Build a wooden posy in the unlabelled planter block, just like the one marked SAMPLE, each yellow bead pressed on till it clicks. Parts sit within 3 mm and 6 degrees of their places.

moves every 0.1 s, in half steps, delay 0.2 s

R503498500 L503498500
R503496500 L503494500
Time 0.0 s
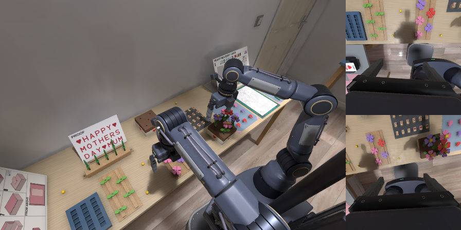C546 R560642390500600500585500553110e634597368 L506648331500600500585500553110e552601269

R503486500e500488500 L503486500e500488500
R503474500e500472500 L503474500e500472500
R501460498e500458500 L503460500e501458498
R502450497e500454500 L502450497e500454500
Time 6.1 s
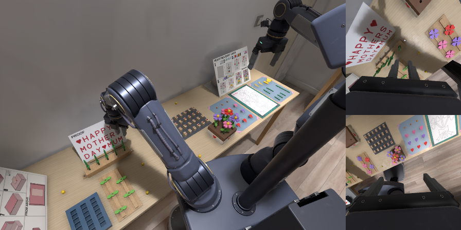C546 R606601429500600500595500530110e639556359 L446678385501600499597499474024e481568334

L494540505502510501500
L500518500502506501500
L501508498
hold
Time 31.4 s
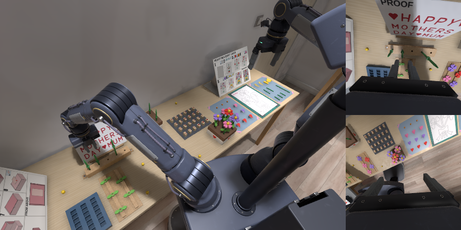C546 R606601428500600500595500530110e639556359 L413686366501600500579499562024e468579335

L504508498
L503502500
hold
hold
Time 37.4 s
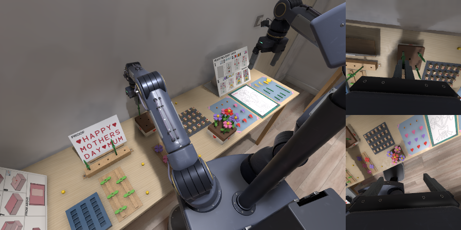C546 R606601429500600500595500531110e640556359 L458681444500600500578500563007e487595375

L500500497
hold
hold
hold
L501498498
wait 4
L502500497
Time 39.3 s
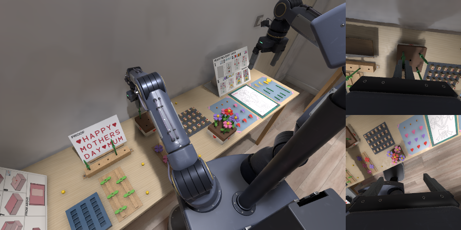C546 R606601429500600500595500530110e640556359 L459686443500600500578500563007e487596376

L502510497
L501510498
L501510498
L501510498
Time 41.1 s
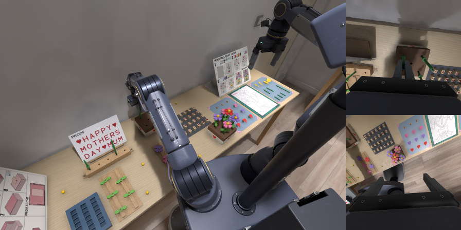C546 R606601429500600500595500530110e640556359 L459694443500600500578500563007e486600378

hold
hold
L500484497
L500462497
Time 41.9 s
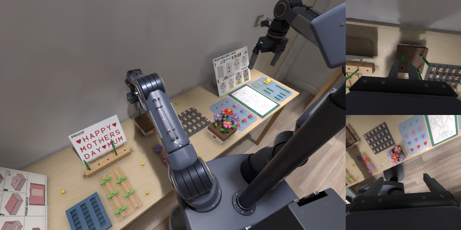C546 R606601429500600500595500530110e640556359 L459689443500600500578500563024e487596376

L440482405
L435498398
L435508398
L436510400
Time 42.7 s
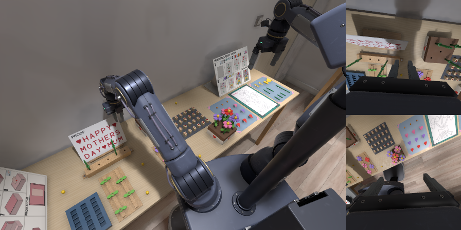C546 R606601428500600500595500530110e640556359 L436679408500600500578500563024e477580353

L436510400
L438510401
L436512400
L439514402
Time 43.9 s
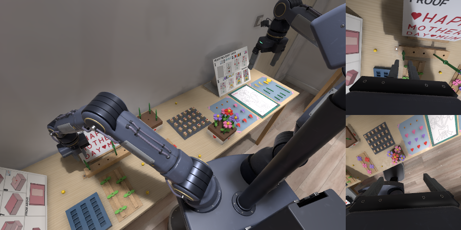C546 R606601428500600500595500530110e639556359 L403690358500600500578500563024e461585333

hold
hold
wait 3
L503514500
L504530501500502500500
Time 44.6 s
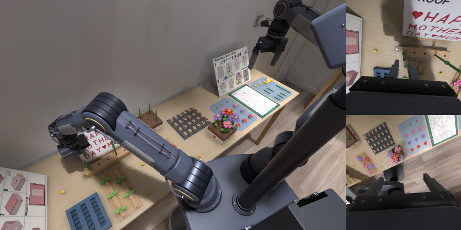C546 R606601428500600500595500530110e639556359 L403691357500600500578500563024e461585333

L504540501
L503538500
L503532500
L503524500
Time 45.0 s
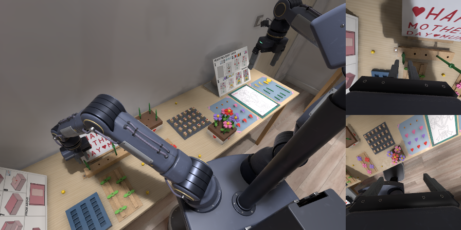C546 R606601428500600500595500530110e639556359 L403697358500600500578500562024e459588334

L503514500
L501508498
hold
hold
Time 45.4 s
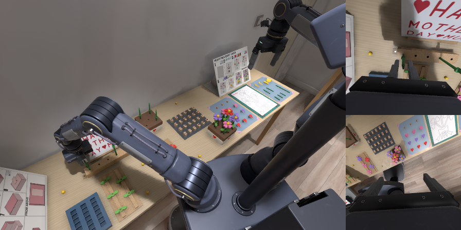C546 R606601428500600500595500530110e639556359 L403702358500600500578500562024e457591335

hold
L501496498500500500476
hold
hold
hold
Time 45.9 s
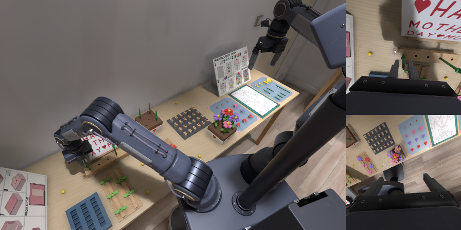C546 R606601428500600500595500530110e639556359 L403702358500600500578500562024e457591335

hold
hold
L503486500
L503464500
L503434500
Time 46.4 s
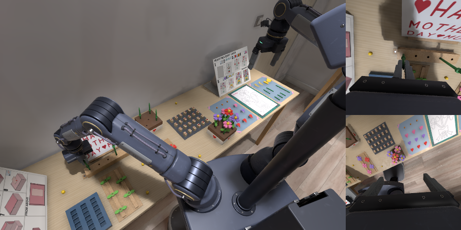C546 R606601428500600500595500530110e639556359 L403702358500600500578500562007e457591335

L503408500
L506388502
L509384505
L514388511
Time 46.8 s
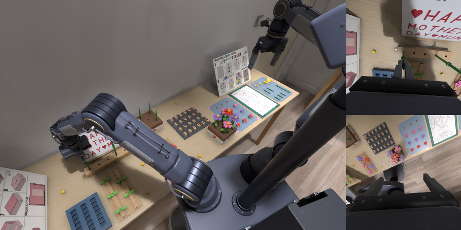C546 R606601428500600500595500530110e639556359 L403690358500600500578500562007e461585333

L520390520
L531396532
L546410546
L559432561
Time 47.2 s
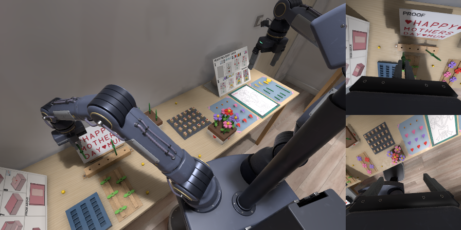C546 R606601428500600500595500530110e639556359 L405670360500600500578500562007e470575329

L569464574500498500500
L575490579
L579506584
L577516580
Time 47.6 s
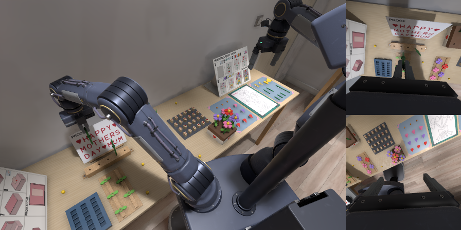C546 R606601428500600500595500530110e639556359 L416653372500600500578500562007e477569329

L580518583
L577516580
L577518580
L577518583
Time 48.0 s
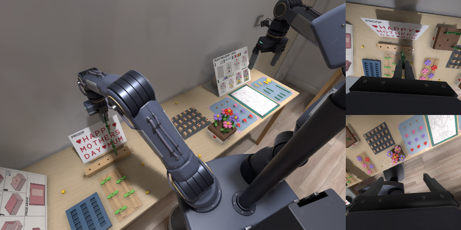C546 R606601429500600500595500530110e639556359 L432656389500600500578500563007e481568334

L579518584
L577518583
L577520580
L575530576
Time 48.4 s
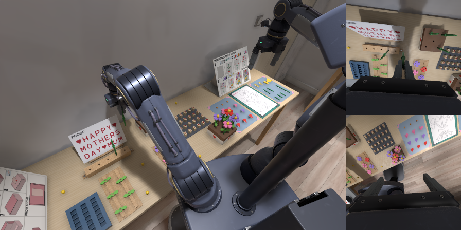C546 R606601429500600500595500530110e639556359 L448660406500600499578501563007e484570344

L571542575
L559558561
L543572546503500500500
L528572526
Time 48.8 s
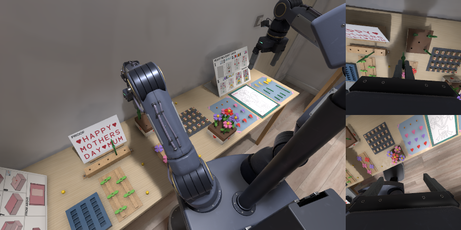C546 R606601429500600500595500530110e640556359 L462665421500600499578501563007e487575356

L513554510
L504534501
L500516497
L500508497
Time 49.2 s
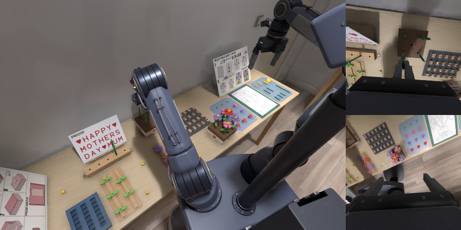C546 R606601429500600500595500530110e640556359 L470680430500600500578500563007e489581365

hold
hold
hold
hold
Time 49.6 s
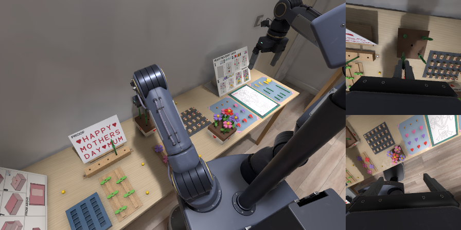C546 R606601428500600500595500530110e640556359 L470683430500600500578500563007e488582365

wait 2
L500500497
L502504494
L503508492
L503508492
L502508494
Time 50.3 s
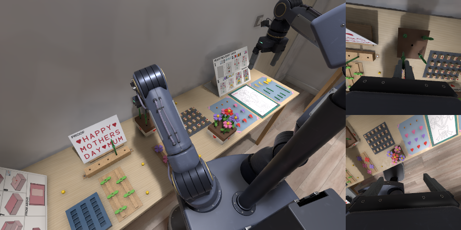C546 R606601429500600500595500530110e640556359 L470683429500600500578500563007e488582365

L501510496
L501510496
L501510498
L501508498
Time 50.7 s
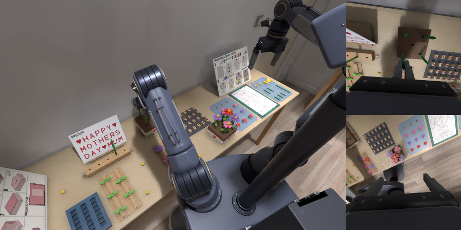C546 R606601429500600500595500530110e640556359 L470685429500600500578500563007e488582366

L500510500
L500510497
L500510497
L500510497
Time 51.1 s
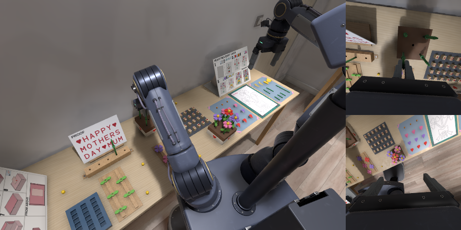C546 R606601429500600500595500530110e640556359 L470687429500600500578500563007e488583366

L501510498
L501510498
L501510498
L500510497
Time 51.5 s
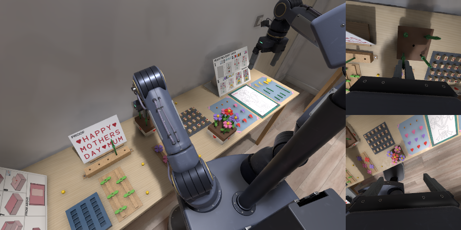C546 R606601429500600500595500530110e640556359 L470690428500600500578500563007e487584367

L500510497
L501510498
L501508498
L501506498
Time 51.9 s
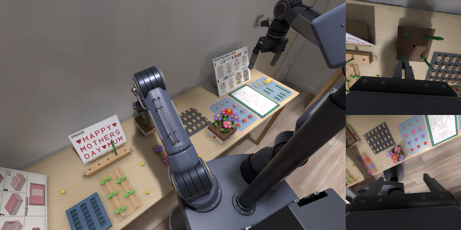C546 R606601429500600500595500530110e640556359 L470693428500600500578500563007e487586368

hold
hold
hold
L501498498500500500540
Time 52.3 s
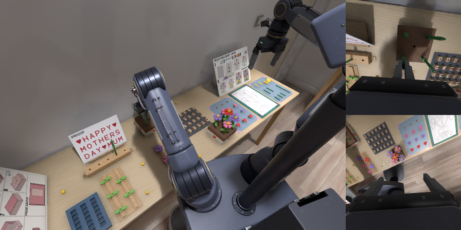C546 R606601429500600500595500530110e640556359 L470694428500600500578500563007e487586369

L501498498500500500540
L501498498500500500540
L501498498500500500540
L500498497500500500540
L498500499500500500540
L498500499500500500535
L501498498
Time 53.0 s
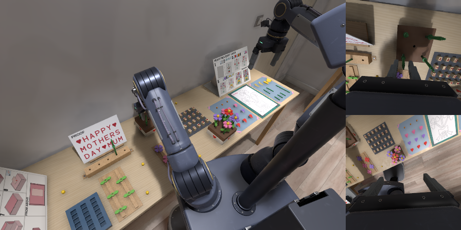C546 R606601429500600500595500530110e640556359 L470694428500600500578500563035e487586369

hold
hold
hold
hold
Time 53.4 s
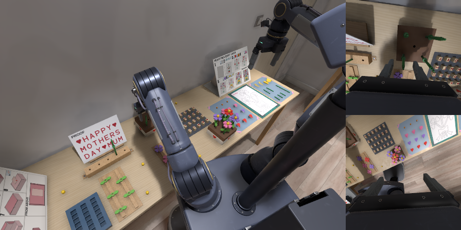C546 R606601429500600500595500530110e640556359 L470694428500600500578500563060e487586369

L501486498
L501464498
L496450482
L486450453
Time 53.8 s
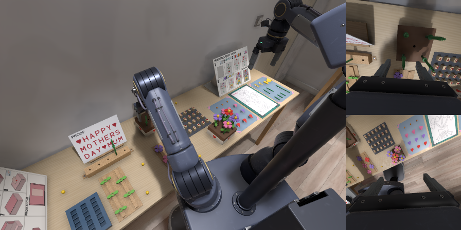C546 R606601429500600500595500530110e640556359 L470693428500600500578500563070e487586369

L476472423500498500500
L471502404
L469526397
L468536394
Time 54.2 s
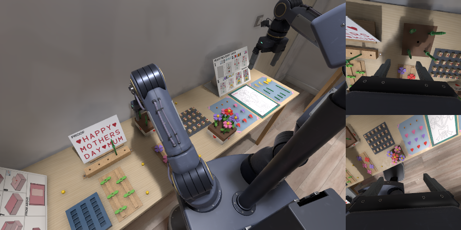C546 R607601429500600500595500530110e640556359 L468684420500600500578500563070e487578360

L469538393499498502500
L470536395
L470536395
L470538395500498500500
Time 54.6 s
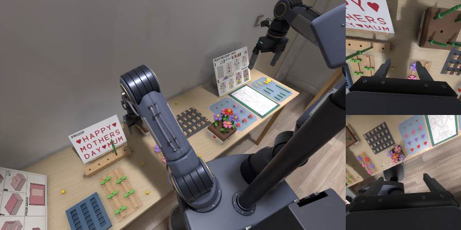C546 R606601428500600500595500530110e639556359 L462690402500600500577500563070e482575350

L470538395
L470538395
L470538395
L470540395
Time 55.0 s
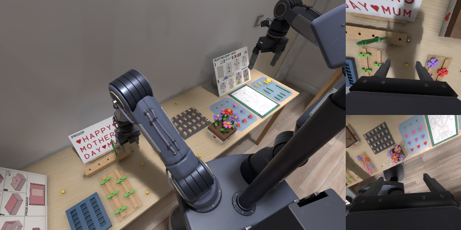C546 R606601428500600500595500530110e639556359 L454699378499600500576500565070e477574343

L470540401500498500500
L473542408
L481540430
L489538459
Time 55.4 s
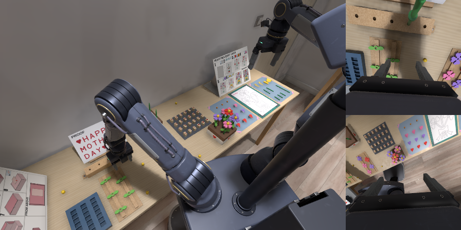C546 R606601428500600500595500530110e639556359 L448708357500600500576500565070e470577335

L496528482
L499516494
L501506498
hold
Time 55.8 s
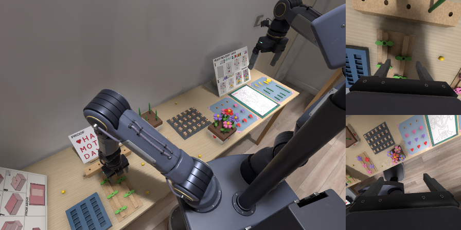C546 R606601428500600500595500530110e639556359 L445716347500600500576500565070e463582332

hold
hold
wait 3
L503510500
L504524498498500499500
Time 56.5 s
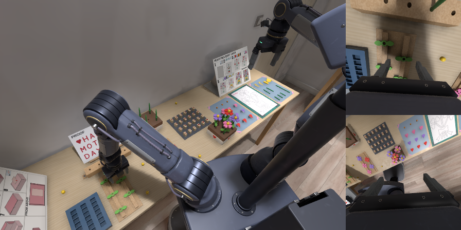C546 R606601428500600500595500530110e639556359 L445716347500600500576500565070e463583332

L504534498
L503534500
L501530498
L502524497
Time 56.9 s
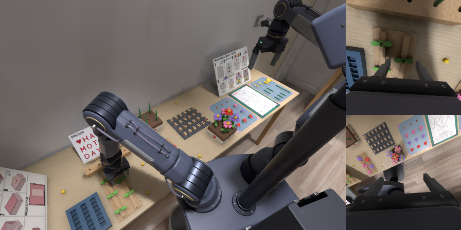C546 R606601428500600500595500530110e639556359 L445721347500600499576500565070e461586335

L501514498
hold
L501500498
hold
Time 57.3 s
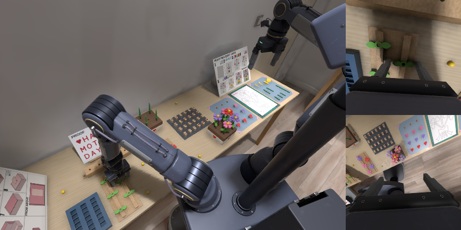C546 R606601428500600500595500530110e639556359 L445726347500600499576500565070e458591337

hold
L503498500500500500484
hold
hold
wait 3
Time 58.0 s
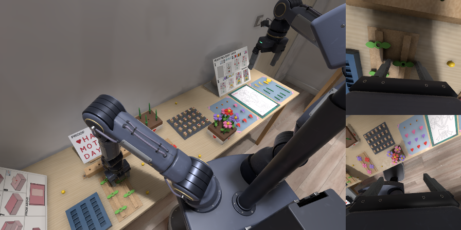C546 R606601428500600500595500530110e639556359 L445726347500600499576500565070e458591337

L502488501500502500500
L504466505500506500500
L508446526502512501500
L516434558502520501500
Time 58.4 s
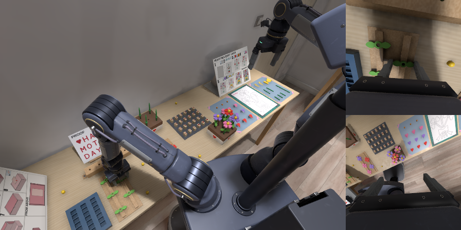C546 R606601428500600500595500530110e639556359 L445726347500600499576500565058e458591337

L524434587500522500500
L527440599498518499500
L527448602500516500500
L527450605500518500500
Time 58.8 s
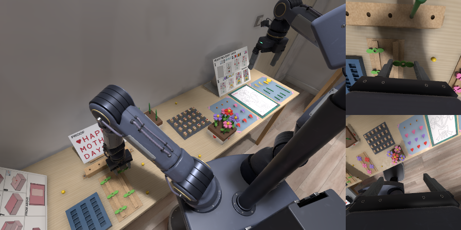C546 R606601428500600500595500530110e639556359 L448715355500600500582500557058e467581338

L527450602500520500500
L529450603500520500500
L529450606503520500500
L529452606501520498500
